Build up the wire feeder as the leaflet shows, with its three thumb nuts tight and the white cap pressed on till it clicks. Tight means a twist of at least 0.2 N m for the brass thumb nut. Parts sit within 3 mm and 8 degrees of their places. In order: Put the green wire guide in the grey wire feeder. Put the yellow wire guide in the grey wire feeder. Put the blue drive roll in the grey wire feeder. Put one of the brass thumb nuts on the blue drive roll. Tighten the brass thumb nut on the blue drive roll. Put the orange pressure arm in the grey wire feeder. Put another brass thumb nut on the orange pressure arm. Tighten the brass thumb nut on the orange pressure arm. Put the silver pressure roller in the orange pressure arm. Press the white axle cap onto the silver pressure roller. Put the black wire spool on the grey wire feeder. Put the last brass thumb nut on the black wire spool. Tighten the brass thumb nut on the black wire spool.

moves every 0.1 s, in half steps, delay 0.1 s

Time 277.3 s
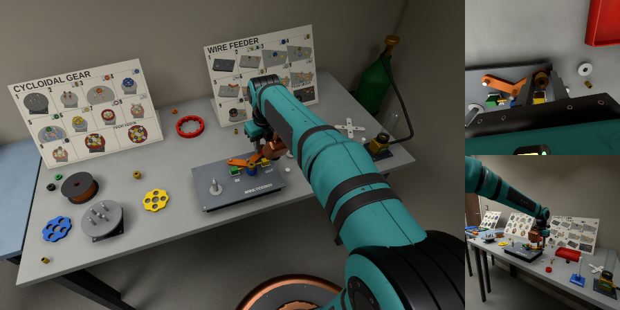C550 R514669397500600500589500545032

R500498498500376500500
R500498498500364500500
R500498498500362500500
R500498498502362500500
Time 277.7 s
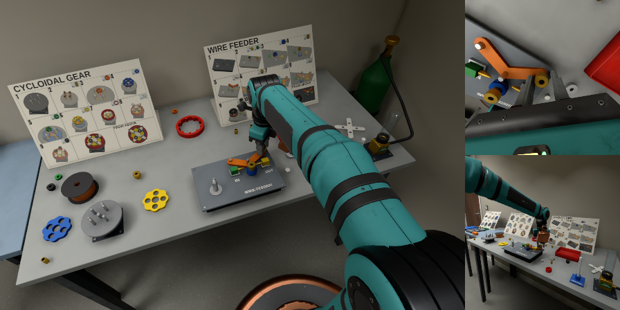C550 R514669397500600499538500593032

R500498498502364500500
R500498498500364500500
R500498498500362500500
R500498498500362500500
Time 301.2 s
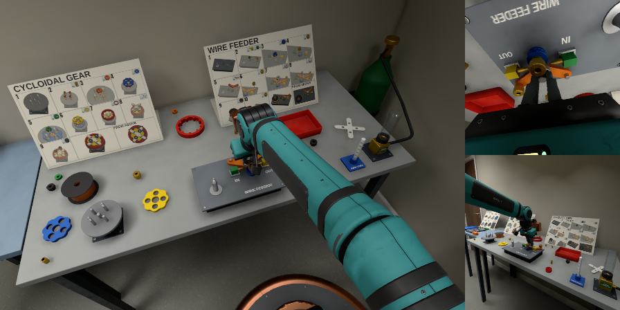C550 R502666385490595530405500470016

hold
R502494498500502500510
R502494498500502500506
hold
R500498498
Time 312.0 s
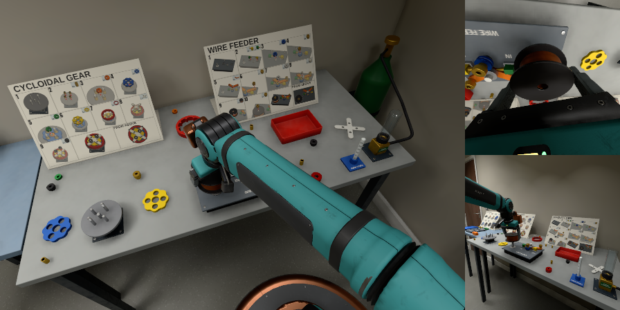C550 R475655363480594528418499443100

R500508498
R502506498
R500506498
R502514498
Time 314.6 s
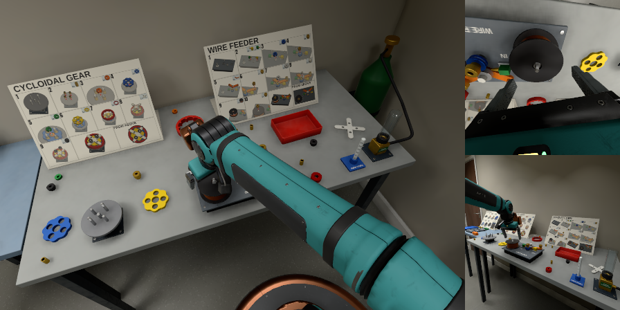C550 R471656364480594528420501440108

R376502536495468488460
R374510534493466488460
R376514534493466488460
R376516532491466486465
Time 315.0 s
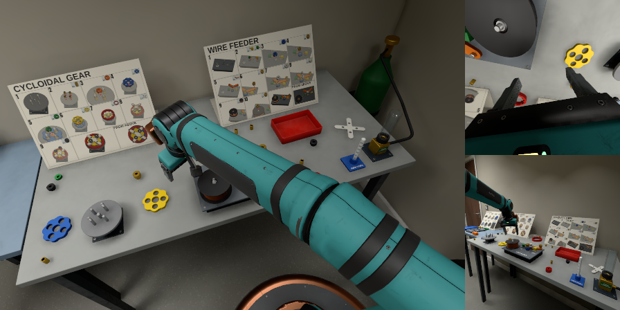C550 R451656371484596521433505426076

R378518534491466486500
R380520532489466485500
R380526532487466485500
R386534531485468483500
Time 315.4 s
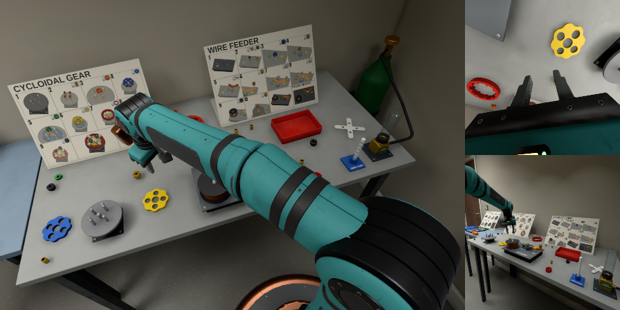C550 R429659377490599512450506413041

R394544529483470483500
R423554522487478487500
R453556514490486492500
R484538503
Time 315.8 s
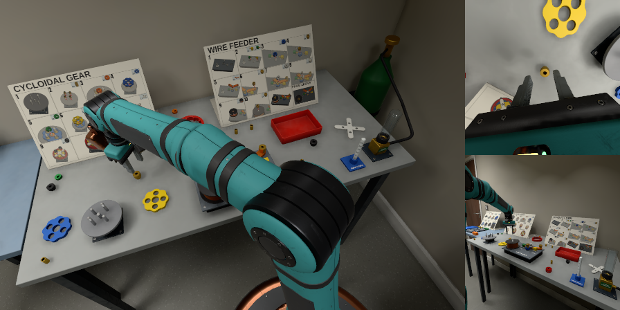C550 R410667382499600502467501405041

R496516500
hold
hold
hold
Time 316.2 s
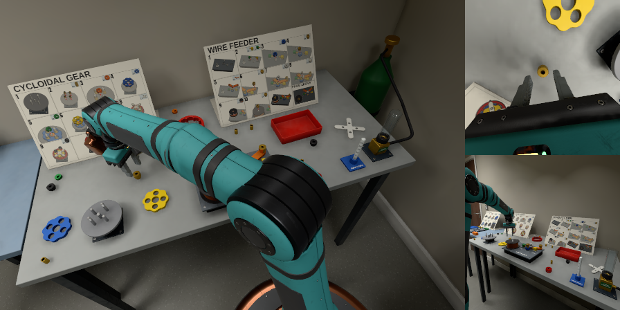C550 R407672383500600500470500405041

R500510498500504500500
R500524498500508500500
R500538498500508500500
R500542498
R502536498
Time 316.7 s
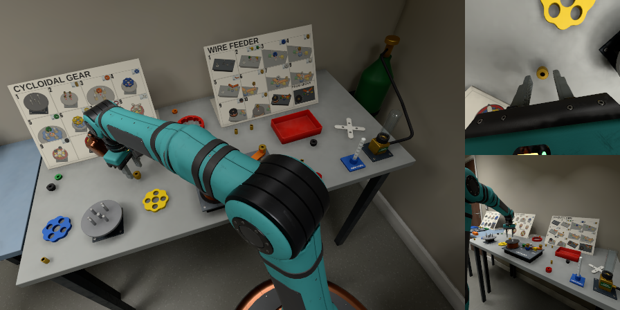C550 R407676383500600500467500406041

R502526498
hold
R502504500
hold
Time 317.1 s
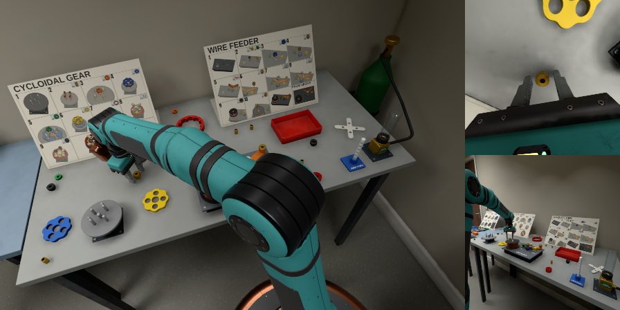C550 R407681383500600500466500406041

hold
R502496498
hold
R504494498
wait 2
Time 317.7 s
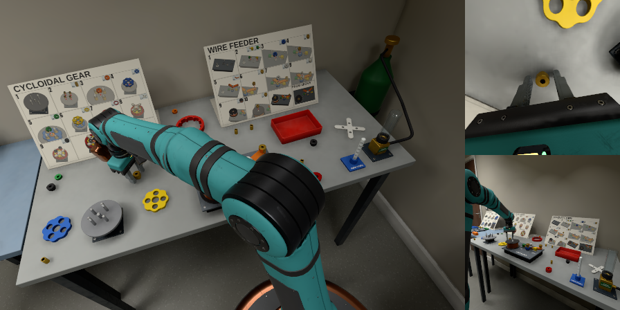C550 R407681383500600500466500406041

hold
R502498498500502500460
hold
hold
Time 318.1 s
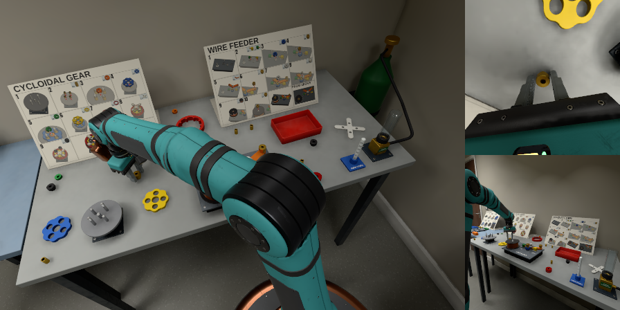C550 R407681383500600500466500406024

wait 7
R506472496502496502500
R516444495504492504500
R543418486508482506500
R571414479510472508500
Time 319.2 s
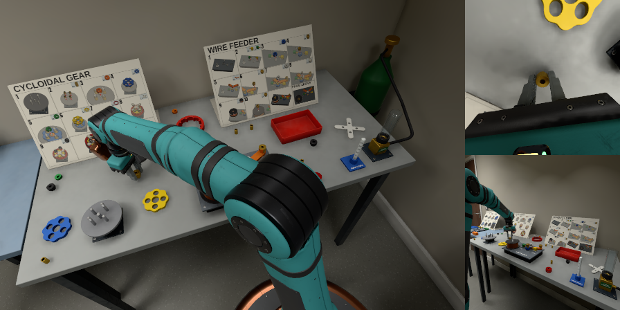C550 R408678383500600501467500406024

R593422472512462509500
R604432471512458509500
R608444469510456504500
R608452467508456502500
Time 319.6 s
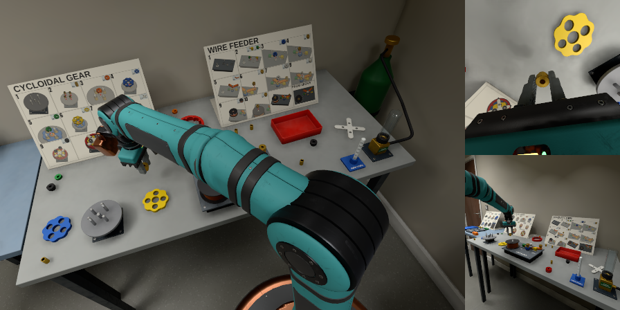C550 R422664379493600506486505401024

R610456467506454498500
R610460465506454496500
R612460465504454494500
R612462463502456492500
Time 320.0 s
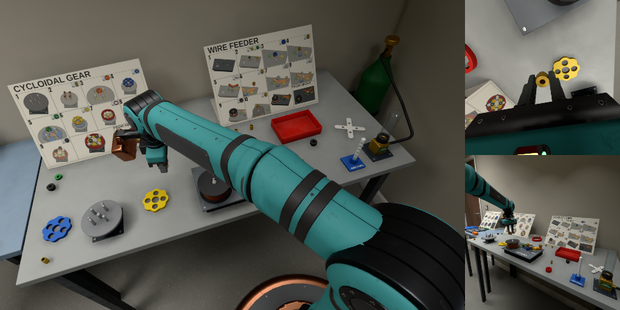C550 R441657373491599509514510402024

R612464465498456490500
R612468465495456488500
R610478465493458488500
R604488465491460488500
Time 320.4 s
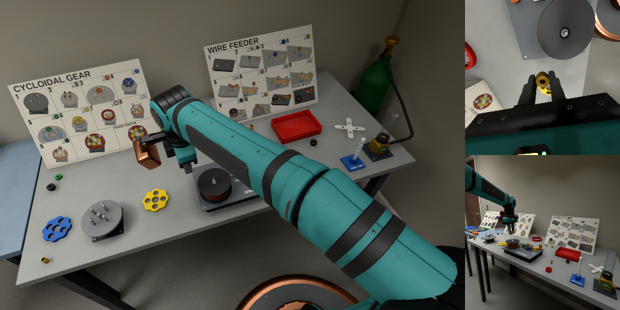C550 R460651367493600507541509409024

R583512472493468488500
R559530481492478490500
R530532491494488494500
hold
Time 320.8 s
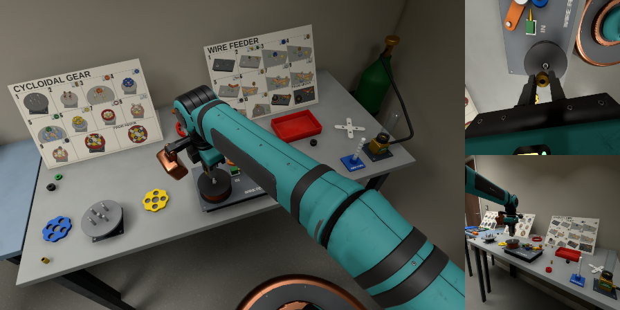C550 R475652362499600501559502420024

hold
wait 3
R500498498
R498498498
hold
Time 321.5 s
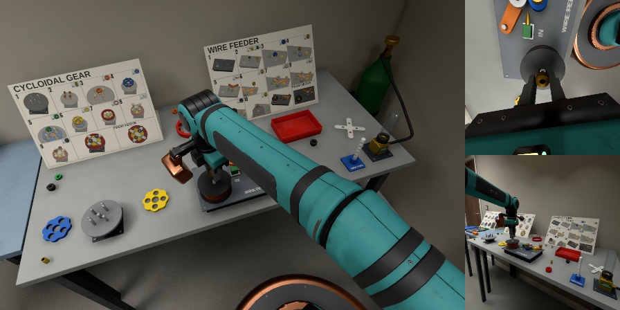C550 R477654362500600500561500421024

hold
hold
R502500498
R502502498502500500500
R502506498
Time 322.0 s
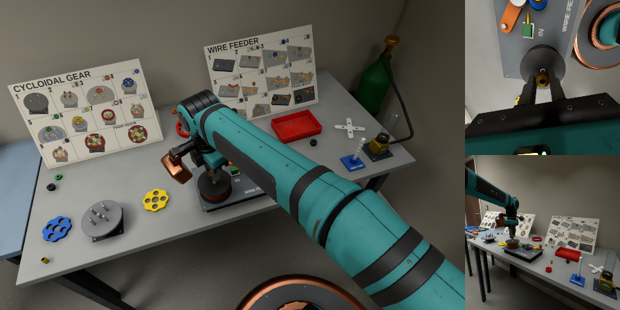C550 R476655362500600500561500421024

R502506498
R502506498
R502506498
R500508498
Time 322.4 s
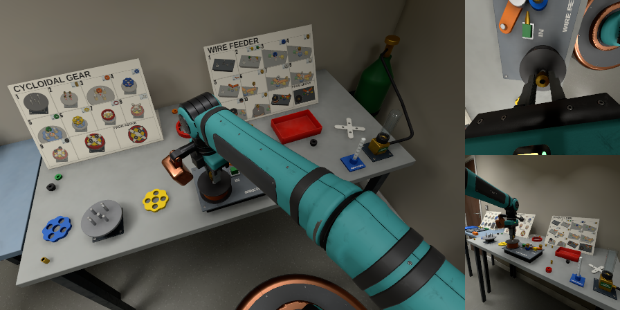C550 R477656362500600500561500421024

R500508498
R500508498
R502506498
hold
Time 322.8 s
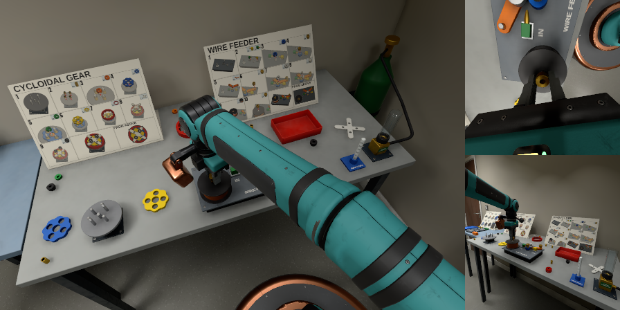C550 R476658362500600500561500421024

hold
R500500500500512500500
R500500500500530500500
R500500500500566500500
R500500500500598500500
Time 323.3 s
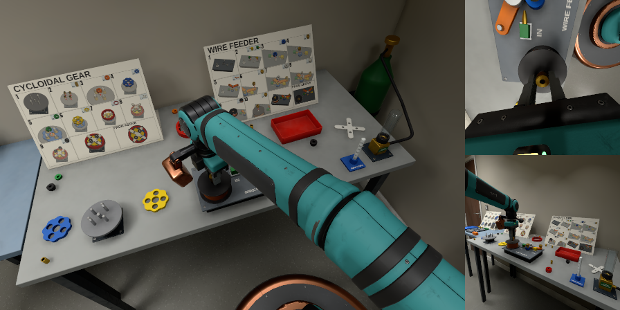C550 R476658362500600500556500417024

R500500500500622500500
R500500500500632500500
R500500500502634500500
R500500500502634500500
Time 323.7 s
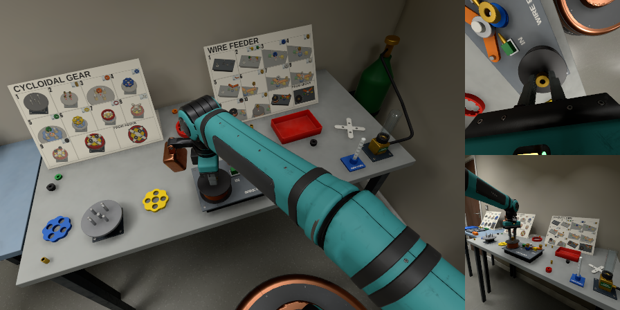C550 R476658362500600500484500401024

R500500500502632500500
R500500500502632500500
R500500500502632500500
R500500500502632500500
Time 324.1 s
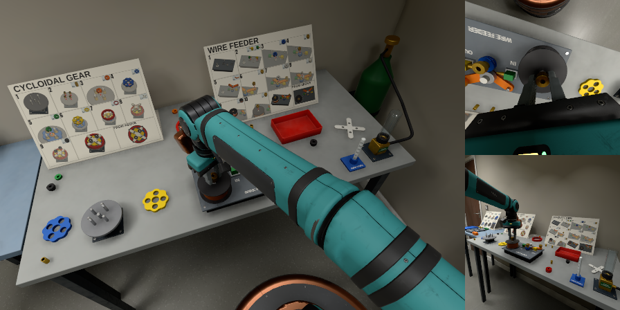C550 R476658362500600500424500435024

R500500500502632500500
R500500500502634500500
R500500500502634500500
R500500500500634500500
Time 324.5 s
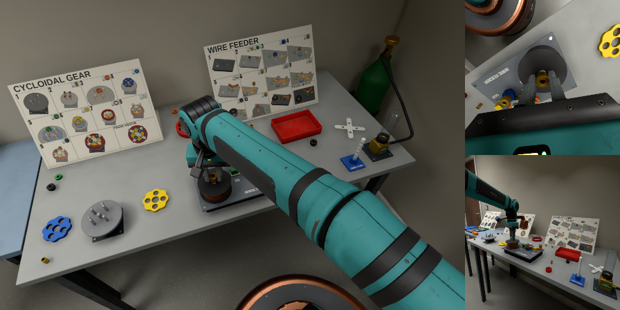C550 R476658362500600500400500509024

R500500500500632500500
R500500500500632500500
R500500500500632500500
R500500500500632500500
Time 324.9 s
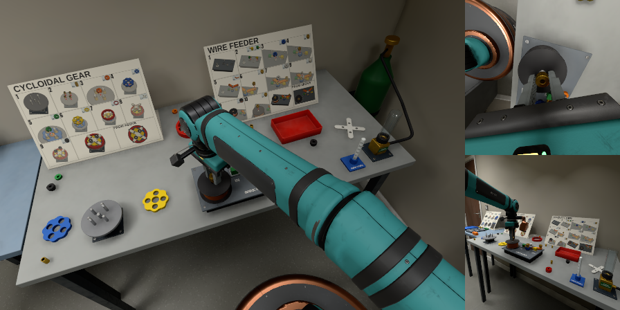C550 R476658362500600500445500584024

R500500500500634500500
R500500500500634500500
R500500500500634500500
R500500500500624500500
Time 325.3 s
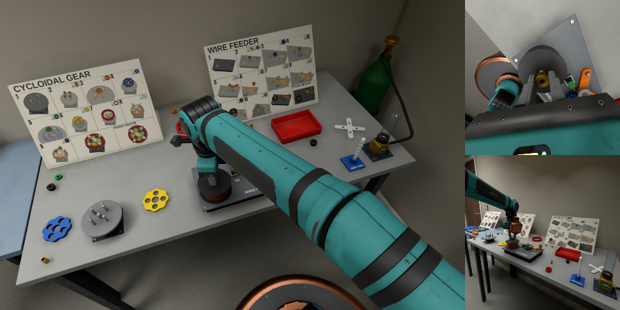C550 R476658362500600500513500599024

R500500500500588500500
hold
hold
hold
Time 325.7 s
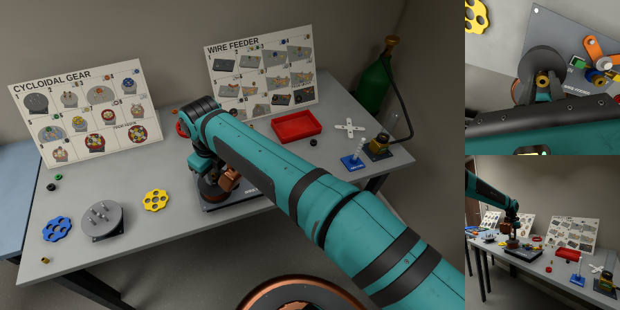C550 R476658362500600500565500576024

hold
R500500500500502500510
R500500500500502500508
hold
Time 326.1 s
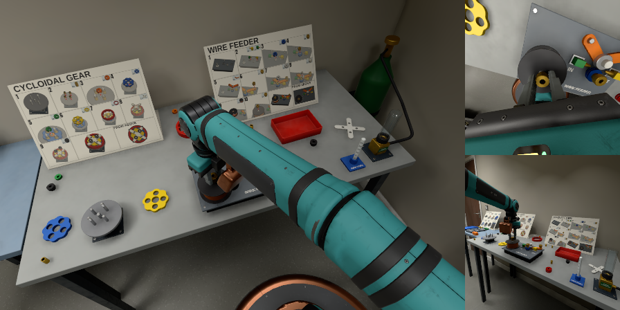C550 R476658362500600500566500575034

hold
R502498496500474500500
R502498498500430500500
R502498498500388500500
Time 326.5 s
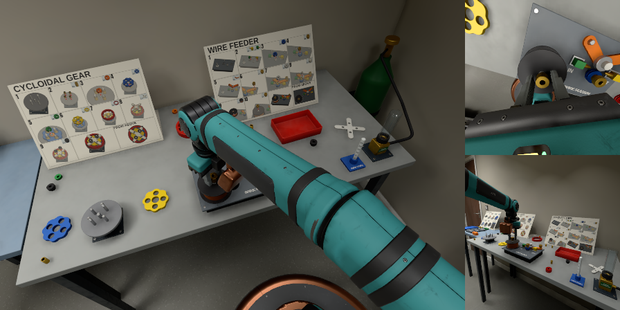C550 R476659362500600500554500584032

R500496498500368500500
R500498498500364500500
R500498498502362500500
R502498498502362500500
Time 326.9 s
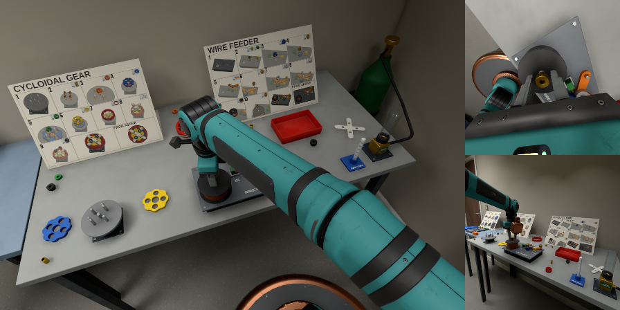C550 R476659362500600500477500597032

R502498498500362500500
R502498498500364500500
R500498500500364500500
R500498498500364500500
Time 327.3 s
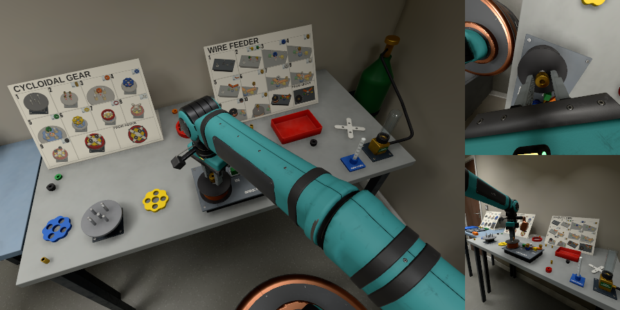C550 R476659362500600500417500556032

R500496498500362500500
R502498498500362500500
R502498498500362500500
R502498498500364500500
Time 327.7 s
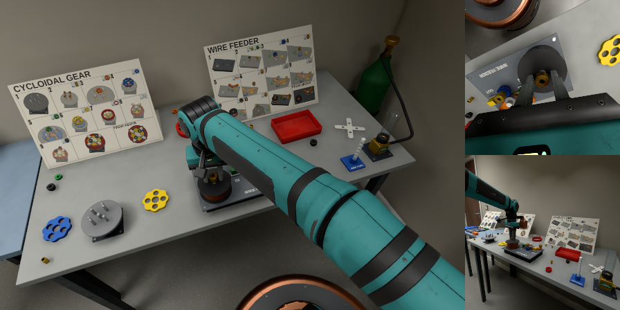C550 R476658362501600500403501476032

R500498498500364500500
R502498500500364502500
R502498498500364502500
R502498498500362500500
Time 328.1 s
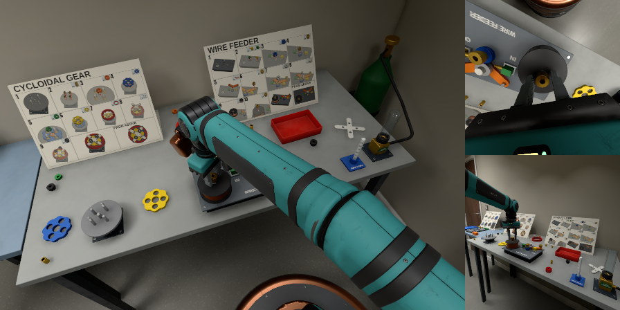C550 R476659362500600500452501412032

R500498498500362500500
R500498498500362500500
R502498500498364500500
R502498498500364500500
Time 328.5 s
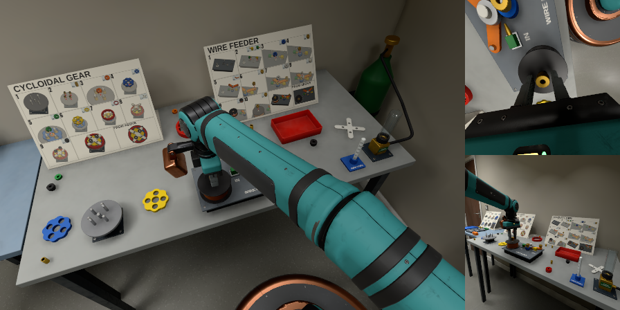C550 R476659362500600501534501406032

R502498498500364498500
R500498498500362500500
R500496498500362498500
R500498500500362500500
